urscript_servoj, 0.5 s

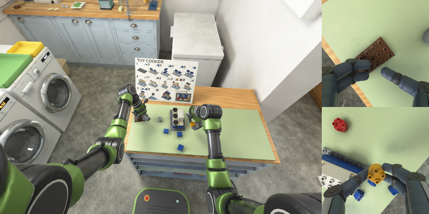R joints -6 2 107 19 -75 150, 525 -145 111, 0 -3 -100, -81 -59 1, 24, tips 0 -21 145, 12 21 147, -12 20 147. L joints 2 24 65 35 -108 64, 578 177 37, 0 0 -100, -49 -87 0, 19, tips 0 18 130, 12 -17 130, -12 -18 131. Torso joints 770. Base. Camera 105 7 884, 56 5 -83, 9 -100 0
servoj([-0.1031, 0.0365, 1.8719, 0.3229, -1.3005, 2.6139]) # right
rq_move(206) # right
set_thumb([0.000, -0.021, 0.145]) # right
set_index([0.012, 0.021, 0.147]) # right
set_middle([-0.012, 0.020, 0.147]) # right
servoj([0.0344, 0.4218, 1.1294, 0.6181, -1.8907, 1.1201]) # left
rq_move(218) # left
set_thumb([0.000, 0.018, 0.130]) # left
set_index([0.012, -0.017, 0.130]) # left
set_middle([-0.012, -0.018, 0.131]) # left
set_torso([0.770])
set_base([0.000, 0.000, 0.0000])

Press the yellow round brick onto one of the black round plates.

servoj([-0.2928, 0.1517, 1.7075, 0.3410, -1.2694, 2.5826]) # right
rq_move(236) # right
set_thumb([0.000, -0.015, 0.143]) # right
set_index([0.012, 0.015, 0.145]) # right
set_middle([-0.012, 0.016, 0.145]) # right
servoj([0.0344, 0.4213, 1.1303, 0.6185, -1.8909, 1.1202]) # left
rq_move(217) # left
set_thumb([0.000, 0.018, 0.129]) # left
